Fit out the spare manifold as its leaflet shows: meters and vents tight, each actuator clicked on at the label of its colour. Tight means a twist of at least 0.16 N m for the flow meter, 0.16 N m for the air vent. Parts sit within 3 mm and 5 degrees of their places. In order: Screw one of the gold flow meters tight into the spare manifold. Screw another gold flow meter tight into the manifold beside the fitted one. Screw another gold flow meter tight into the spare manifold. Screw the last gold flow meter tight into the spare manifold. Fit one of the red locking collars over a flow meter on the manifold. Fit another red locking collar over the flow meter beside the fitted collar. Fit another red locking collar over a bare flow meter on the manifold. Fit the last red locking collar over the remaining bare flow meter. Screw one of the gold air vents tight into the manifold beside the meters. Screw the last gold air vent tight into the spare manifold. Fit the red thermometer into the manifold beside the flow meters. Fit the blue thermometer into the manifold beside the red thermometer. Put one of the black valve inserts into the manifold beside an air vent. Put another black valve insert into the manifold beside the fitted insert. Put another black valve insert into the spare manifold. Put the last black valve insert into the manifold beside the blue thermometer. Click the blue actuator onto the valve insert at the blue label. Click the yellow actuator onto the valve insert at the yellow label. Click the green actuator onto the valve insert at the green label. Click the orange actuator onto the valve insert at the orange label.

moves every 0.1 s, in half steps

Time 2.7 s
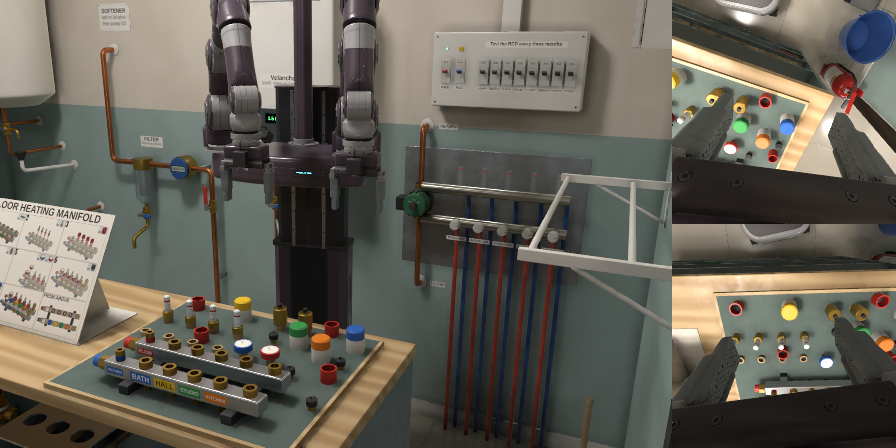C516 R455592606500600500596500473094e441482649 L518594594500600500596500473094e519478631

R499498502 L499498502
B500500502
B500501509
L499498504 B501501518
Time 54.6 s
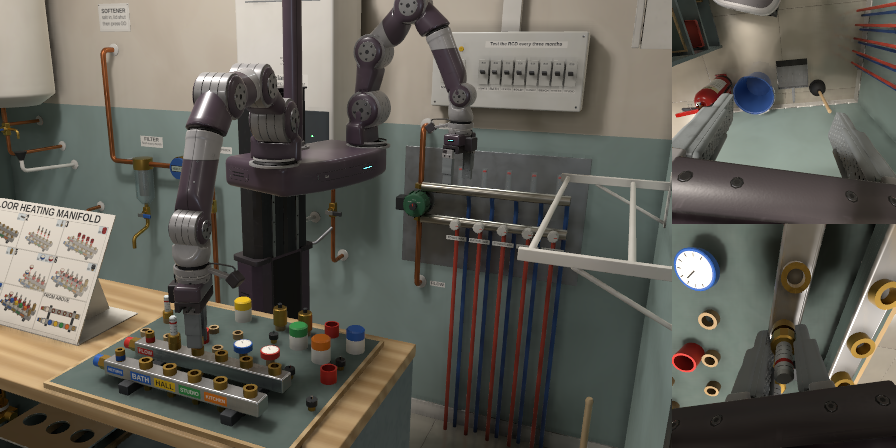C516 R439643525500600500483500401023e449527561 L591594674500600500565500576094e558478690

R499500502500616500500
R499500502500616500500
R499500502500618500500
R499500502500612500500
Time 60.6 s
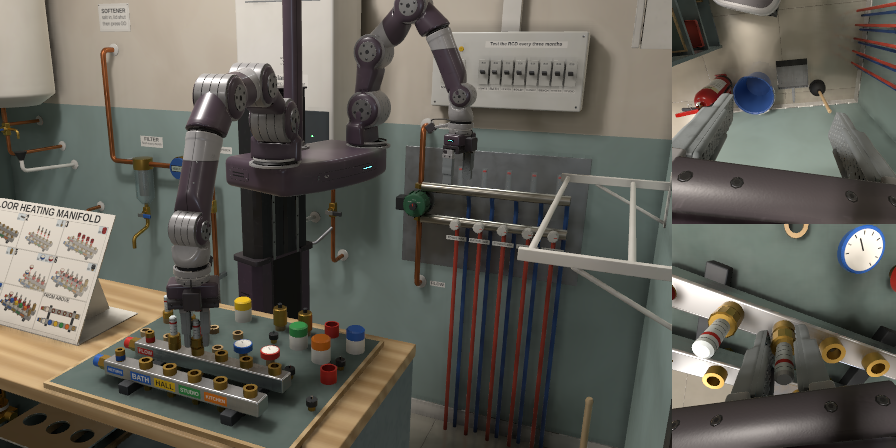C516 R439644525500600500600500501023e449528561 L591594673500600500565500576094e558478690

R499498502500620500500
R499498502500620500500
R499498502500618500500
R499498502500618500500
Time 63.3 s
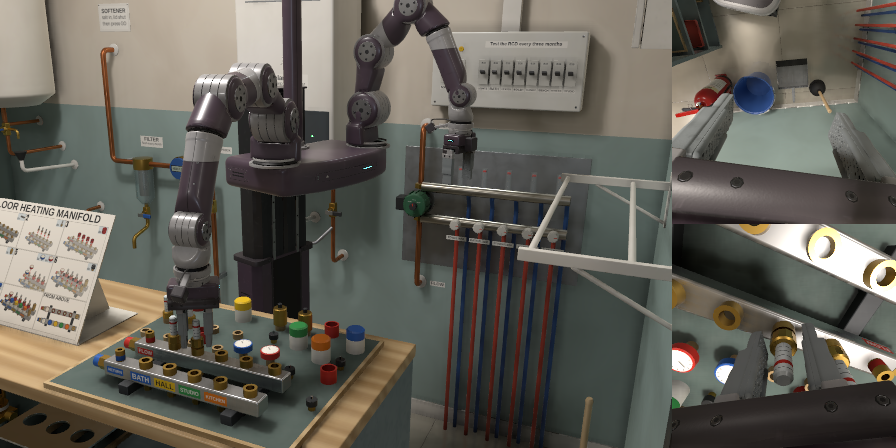C516 R439644525500600500402500481035e449528561 L591594673500600500565500576094e558478690

R501496503500400500500
R501498503500386500500
R499498502500382500500
R499498504500380500500
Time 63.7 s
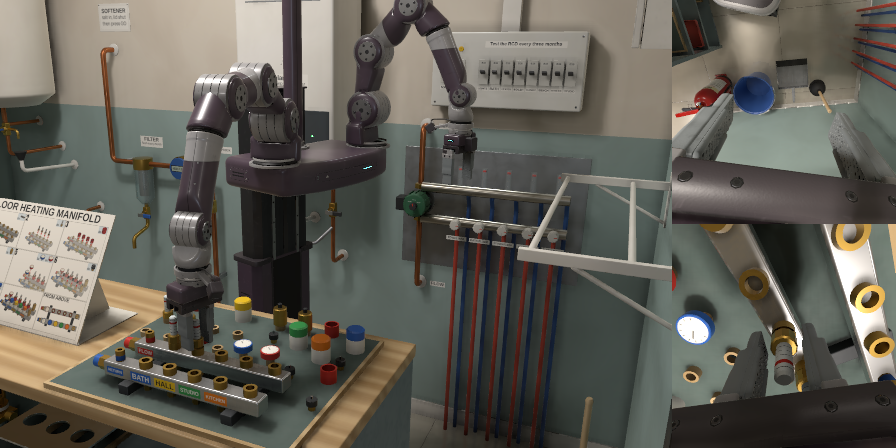C516 R439644525500600500443500418035e449528561 L591594673500600500565500576094e558478690

R499498504501382498500
R501498503501382498500
R502498501500380500500
R501498503500380500500
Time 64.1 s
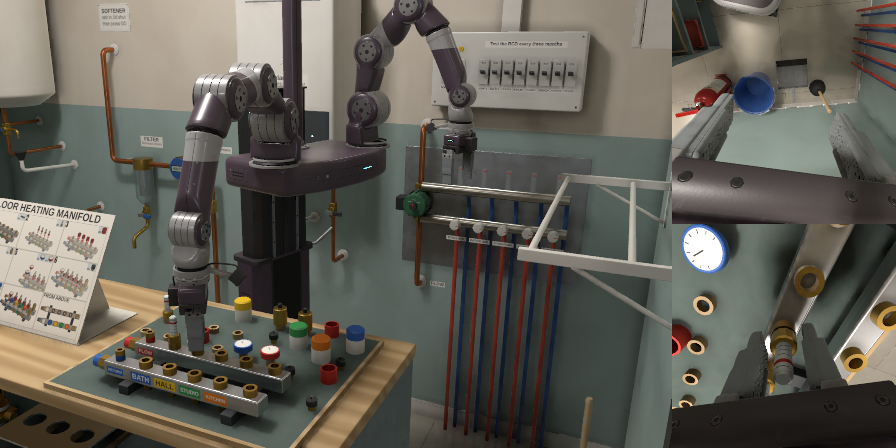C516 R439644525500600500526500403035e449528561 L591594673500600500565500576094e558478690

R499496502500382500500
R499496502500382500500
R499498502500382500500
R500498504500380500500
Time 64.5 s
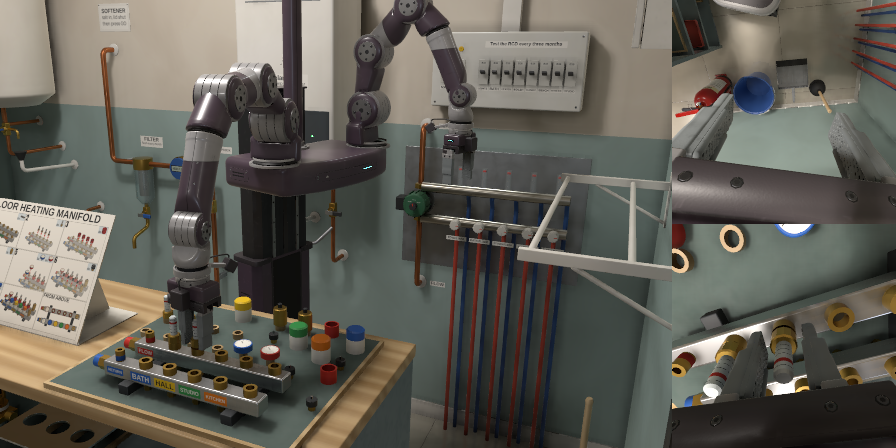C516 R439644525500600500590500456035e449528561 L591594673500600500565500576094e558478690

R500498504500380500500
R500496504500382500500
R501498503500382500500
R501498503500380500500
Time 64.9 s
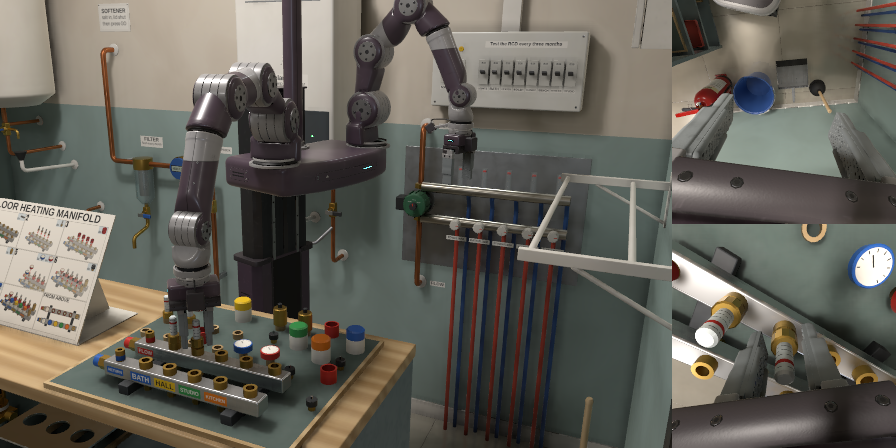C516 R439644525500600500592500539035e449528562 L591594673500600500565500576094e558478690

R499498502500380500500
R499498504500380500500
R499498504500382500500
R499498502500382500500
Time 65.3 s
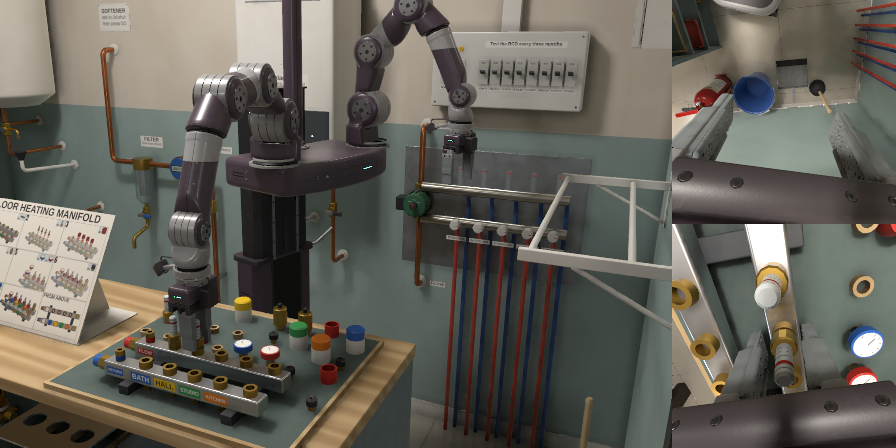C516 R438644525500600500530500595035e449528562 L591594673500600500565500576094e558478690

R499496502500380500500
R501496503498380499500
R501498503498382499500
R501498503500396500500
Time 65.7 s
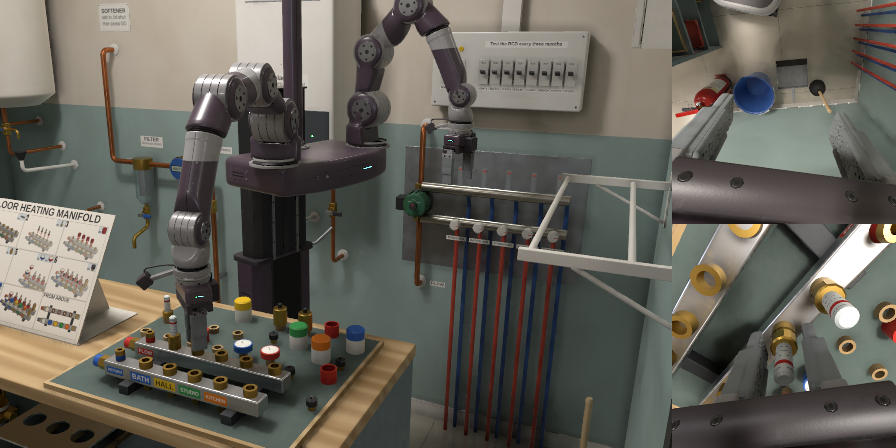C516 R438644525500600500447500585035e449528562 L591594673500600500565500576094e558478690

R501498503500420500500
R501498503500450500465
hold
hold
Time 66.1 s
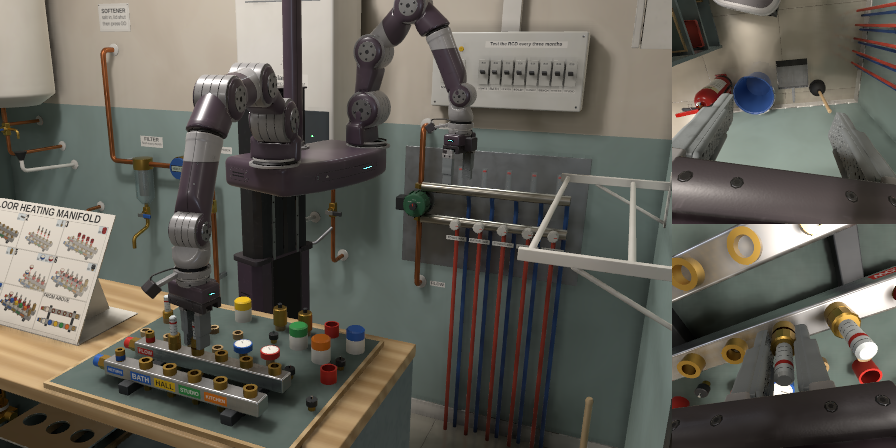C516 R439644525500600501418500557023e449528561 L591594673500600500565500576094e558478690

R499496504498500499500
R499496504500516500500
R499496504500544500500
R499496504500574500500
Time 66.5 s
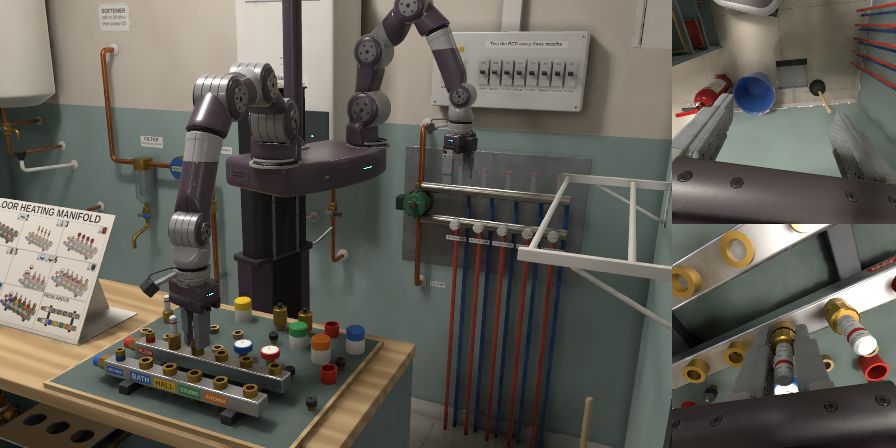C516 R439644525500600500427500568023e449528562 L591594673500600500565500576094e558478690

R499496502500598500500
R501496503500614500500
R501496503500618500500
R501496503500618500500
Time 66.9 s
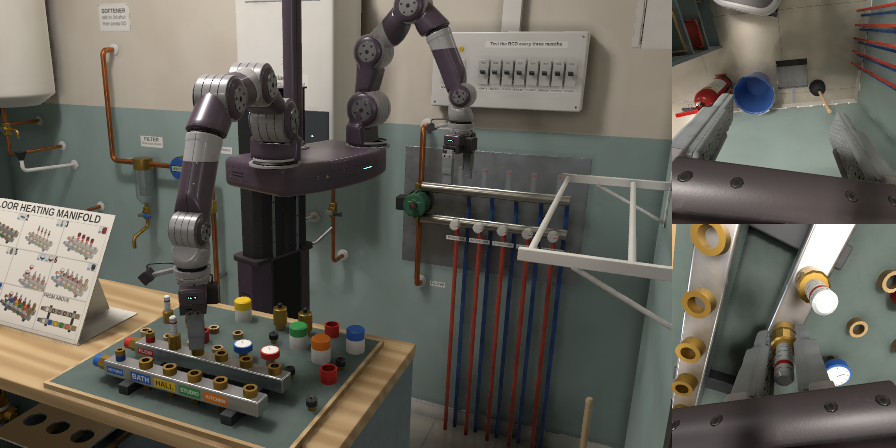C516 R439644525500600500495500600023e449528562 L591594673500600500565500576094e558478690

R499496502500618500500
R499496502500620500500
R499496502500620500500
R499496502500620500500
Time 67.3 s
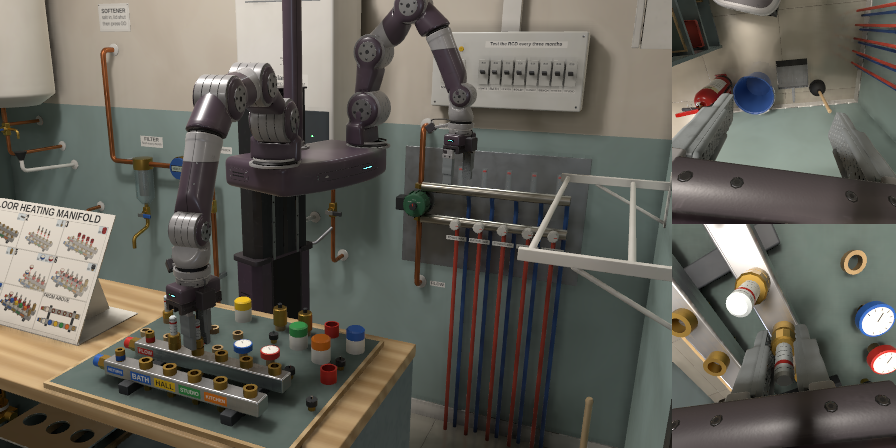C516 R439644525500600500572500569023e449528562 L591594673500600500565500576094e558478690

R499496502500618500500
R499496502500618500500
R499496502500618500500
R499496502500620500500
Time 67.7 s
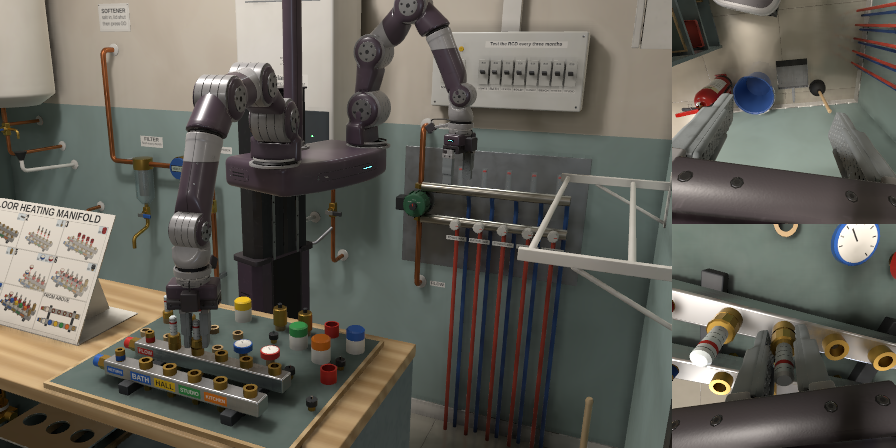C516 R439644525500600500600500491023e449528562 L591594673500600500565500576094e558478690

R499496502500620500500
R499496502500620500500
R499496502500618500500
R499496502500620500500
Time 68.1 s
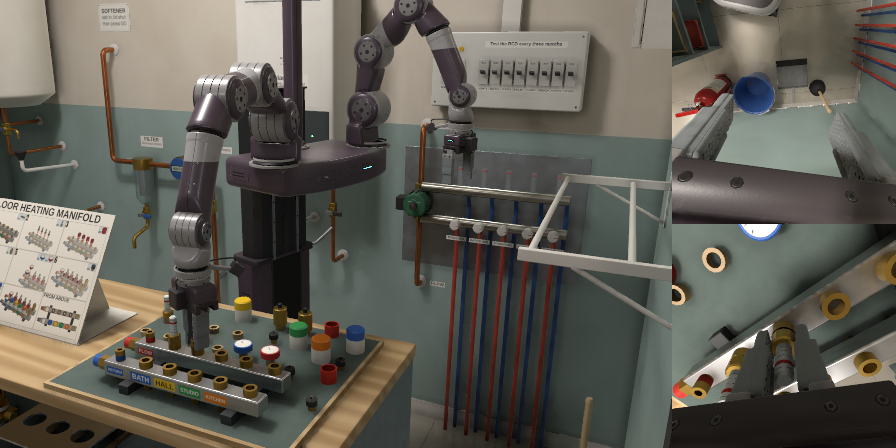C516 R439644525500600500558500418023e449528562 L591594673500600500565500576094e558478690

R499496502500620500500
R499496502500618500500
R499496502500618500500
R499496502500620500500
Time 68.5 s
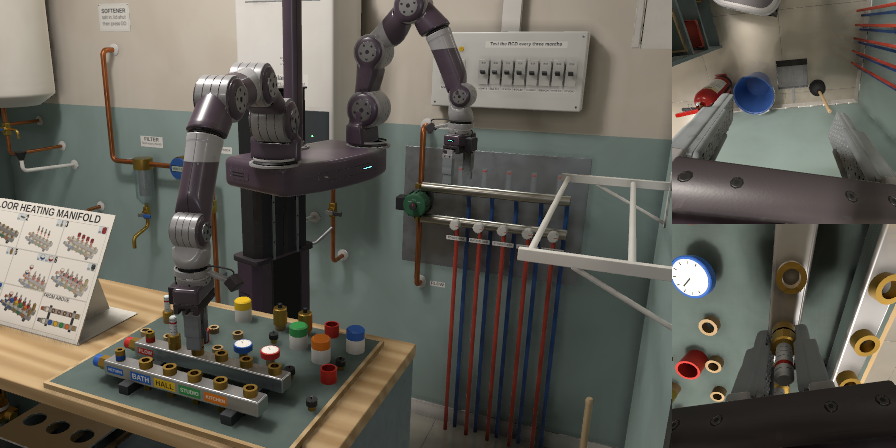C516 R439644525500600500476500403023e449528562 L591594673500600500565500576094e558478690

R499498504500620500500
R499498504500620500500
R499498504500620500500
R499498504500606500500
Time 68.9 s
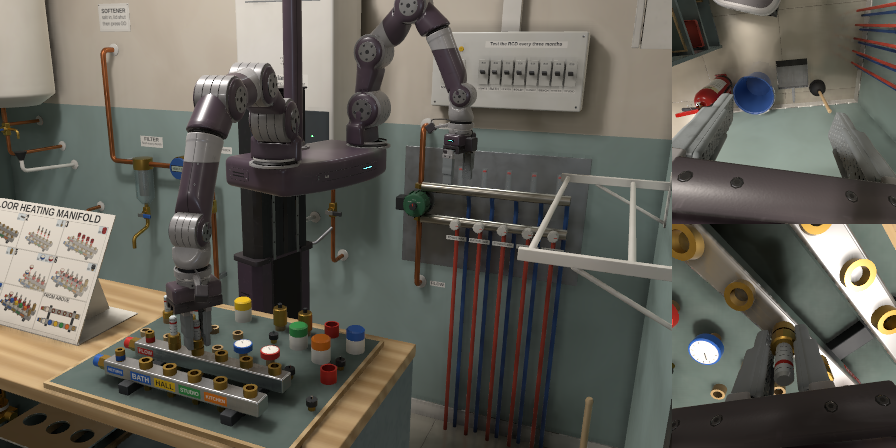C516 R439644525500600500410500456023e449529562 L591594673500600500565500576094e558478690

R499498504500580500500
R499498502500548500500
R501496503500522500500
hold
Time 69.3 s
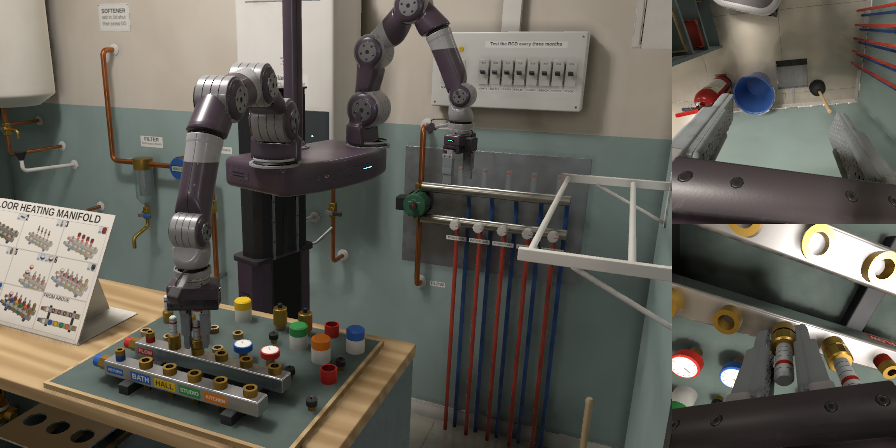C516 R439644525500600500400500494023e449529562 L591594673500600500565500576094e558478690

hold
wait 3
R500496504
R500494504
hold
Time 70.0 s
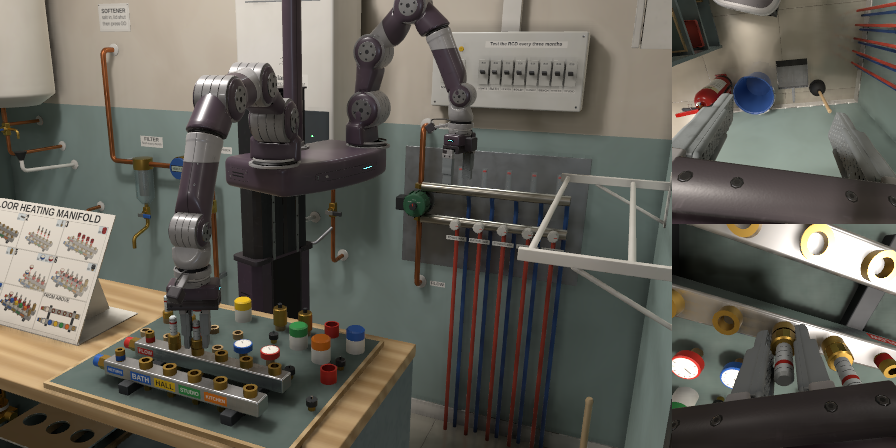C516 R439644525500600500400500495023e449528562 L591594673500600500565500576094e558478690

hold
hold
R500494504500500500514
R500494504500500500512
hold
